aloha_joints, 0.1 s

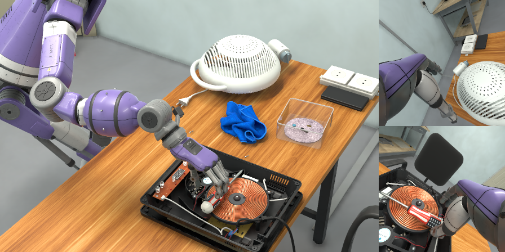R joints -4 59 48 85 44 -49 22, 367 -725 120, 14 -19 -97, 70 -68 24, 62, tips 15 8 125, 21 86 126, 4 84 125, -12 85 122. L joints 101 4 -45 96 29 -115 52, 564 -24 300, 0 0 -100, -100 0 0, 96, tips 15 12 123, 21 -106 124, 4 -106 125, -13 -107 122. Torso joints 380. Camera 162 -1713 1115, 12 77 -62, 98 -19 -4
[1.761, 0.077, -0.790, 1.670, 0.508, -2.011, 0.907, 1.00, 0.015, 0.012, 0.123, 0.021, -0.106, 0.124, 0.004, -0.106, 0.125, -0.013, -0.107, 0.122, -0.066, 1.032, 0.840, 1.478, 0.776, -0.859, 0.390, 0.64, 0.015, 0.008, 0.125, 0.021, 0.086, 0.126, 0.004, 0.084, 0.125, -0.012, 0.085, 0.122, 0.380]

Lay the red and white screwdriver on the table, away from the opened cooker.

[1.760, 0.077, -0.790, 1.671, 0.508, -2.011, 0.907, 1.00, 0.015, 0.012, 0.123, 0.021, -0.106, 0.124, 0.004, -0.106, 0.125, -0.013, -0.107, 0.122, -0.028, 1.034, 0.764, 1.430, 0.760, -0.803, 0.401, 0.58, 0.015, 0.010, 0.125, 0.021, 0.084, 0.126, 0.004, 0.083, 0.125, -0.012, 0.083, 0.122, 0.380]
